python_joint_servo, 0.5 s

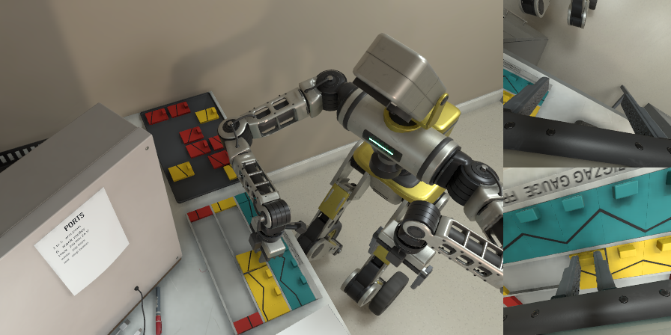R joints 75 25 -80 98 69 -98 90, 454 -82 34, 12 -9 -99, 34 94 -5, 21. L joints 102 60 -76 130 -70 104 -106, 309 208 197, 0 0 -100, 0 100 0, 110. Torso joints 296. Base. Camera 872 309 1176, -42 -44 -80, -72 69 1
right.servo_j([1.307, 0.430, -1.405, 1.707, 1.197, -1.706, 1.574])
right.gripper.move(0.021)
left.servo_j([1.776, 1.043, -1.331, 2.269, -1.217, 1.816, -1.859])
left.gripper.move(0.110)
torso.move(0.296)
base.move(0.000, 0.000, 0.000)

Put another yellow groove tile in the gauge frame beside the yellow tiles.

right.servo_j([1.287, 0.412, -1.356, 1.599, 1.307, -1.704, 1.482])
right.gripper.move(0.000)
left.servo_j([1.775, 1.044, -1.330, 2.269, -1.217, 1.816, -1.860])
